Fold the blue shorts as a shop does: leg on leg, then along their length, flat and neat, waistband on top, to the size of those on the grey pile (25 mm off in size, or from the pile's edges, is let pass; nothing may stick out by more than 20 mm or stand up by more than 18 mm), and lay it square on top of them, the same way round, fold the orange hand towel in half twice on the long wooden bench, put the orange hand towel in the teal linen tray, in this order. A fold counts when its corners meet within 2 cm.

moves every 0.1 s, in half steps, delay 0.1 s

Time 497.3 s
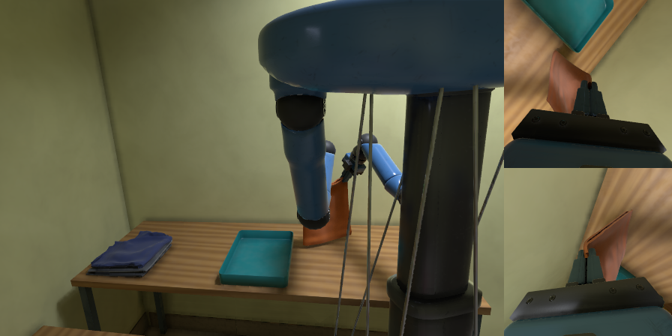C514 R598605592474581552532558425007e627591491 L553605571478581554466442574005e541591472

hold
R502502497 L501502496
R503506492 L503506492500500500500
R504512485497502498500 L507512488498500499500
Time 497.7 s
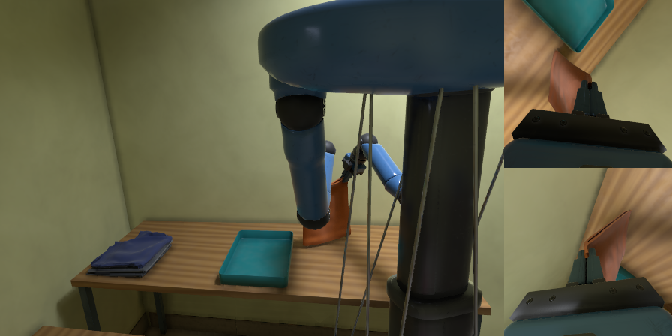C514 R598605592475581552532558425007e627591490 L553605571478581554466442574005e541591471

R509518479495502496500 L509516482494500498500
R511524473495500496500 L511520476492500497500
R511526470492500497500 L512522471492500497500
R513524470491500495500 L512526469492500497500
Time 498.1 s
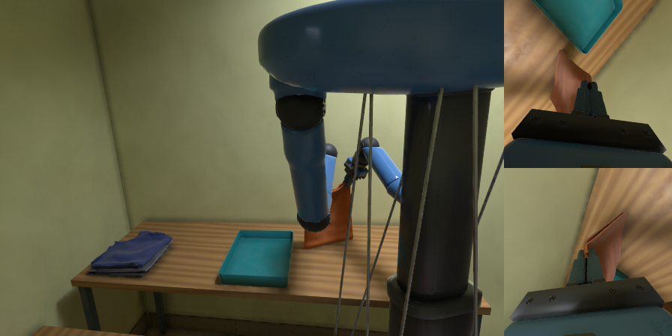C514 R600609588477583550533555423007e628593487 L555609568479584551465445576005e541592469

R515524468491500495500 L515528468491500495500
R513524470491500495500 L515526468491500495500
R513526470491500495500 L513526470490500497500
R512528471491500495500 L512528469490500497500
